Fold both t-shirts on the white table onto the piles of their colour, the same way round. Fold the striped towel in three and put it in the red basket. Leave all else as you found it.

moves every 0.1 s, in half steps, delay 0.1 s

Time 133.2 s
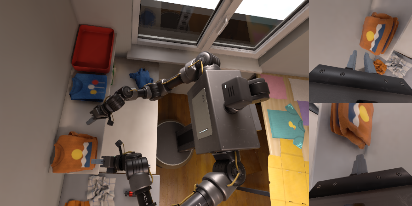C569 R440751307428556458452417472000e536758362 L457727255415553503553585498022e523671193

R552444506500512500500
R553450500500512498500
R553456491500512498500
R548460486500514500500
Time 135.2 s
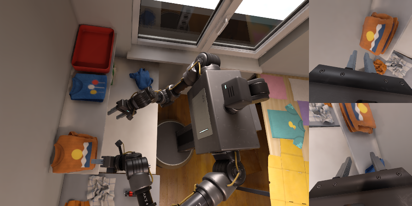C569 R474746318429565475430431518056e556768357 L457727255415553503553585498022e523671193

R528536531485516486500e546516506
R526536530483516486500e542514512
R524536530485516486500e541512509
R522536532485520486500e533512516
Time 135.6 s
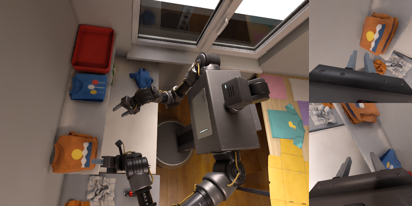C569 R480754325433569474427442534056e567772357 L457727255415553503553585498022e523671193

R520536531487526485500e522510530
R519540533487528485500
R519540533487528485500
R519542533487530485500
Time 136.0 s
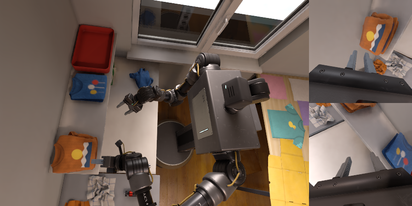C569 R484762331436574478429454553056e573774362 L457727255415553503553585498022e523671193

R517542533487530485500
R518542531487528485500
R518542531487528485500
R518540531487528487500
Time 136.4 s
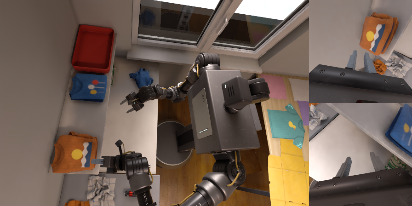C569 R488771338441579484438468572057e578776368 L457727255415553503553585498022e523671193

R516540528487528487500
R516538528487528485500
R516538528487528485500
R513534523487528485500
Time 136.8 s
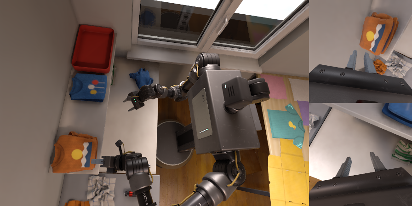C569 R492780345446583488452482586057e583777371 L457727255415553503553585498022e523671193

R512530521487528485500
R512526519487528485500
R513522517487526487500
R508512510492516492500
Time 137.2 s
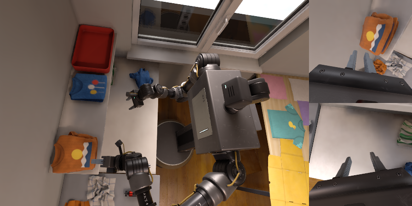C569 R494787350454588489470496595056e586777370 L457727255415553503553585498022e523671193

R503506503
hold
hold
hold
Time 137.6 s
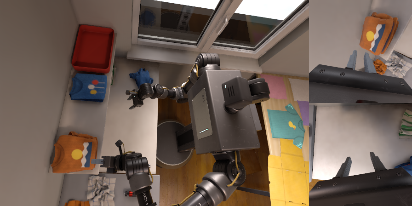C569 R495789351456589489477500597056e587777368 L457727255415553503553585498022e523671193

L501502504
L503504515502502500500
L504508530504506499500
L506512544508508500500e494530507
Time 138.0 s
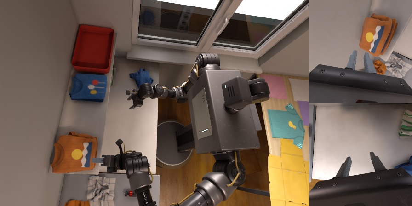C569 R495789351456589489477500597056e587777368 L458728257415553505553585498022e523672194

L509516559512510501500e490542510
L513518571514512501500e491552514
L518518582516512502500e487564522
L523516589520512502500e489570522
